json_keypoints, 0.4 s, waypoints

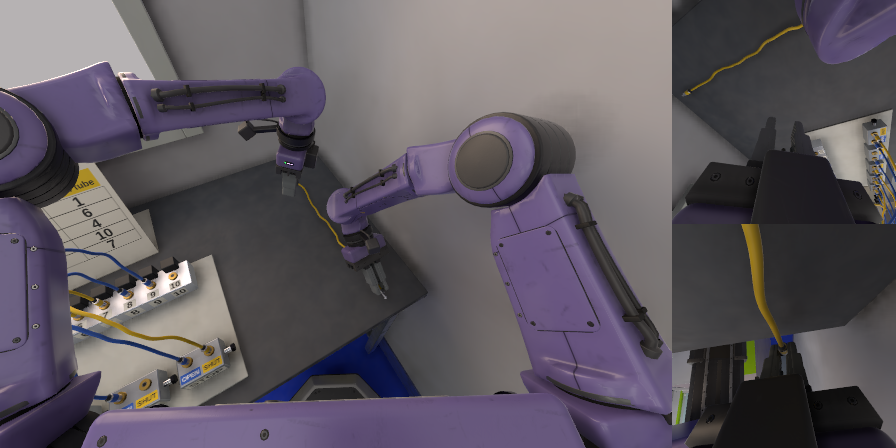R 361 -114 910, -62 -36 -70, 50 -87 0, 12. L 539 88 1082, 3 21 -98, -99 15 0, 24. Base. Camera 124 -2 1486, 60 -2 -80, -3 -100 0
{"right": {"points": [434.8, -71.7, 994.3, 352.7, -100.8, 910.3, 368.4, -128.1, 910.3]}, "left": {"points": [534.9, 62.5, 1199.0, 516.5, 91.1, 1081.8, 560.5, 84.6, 1081.8]}, "base": [0.0, 0.0, 0.000]}

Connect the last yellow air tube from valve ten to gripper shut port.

{"right": {"points": [391.6, -84.3, 1031.2, 310.0, -130.4, 955.5, 322.0, -147.0, 955.4]}, "left": {"points": [563.3, 33.3, 1133.2, 574.6, 91.4, 1026.5, 611.7, 66.8, 1026.3]}}
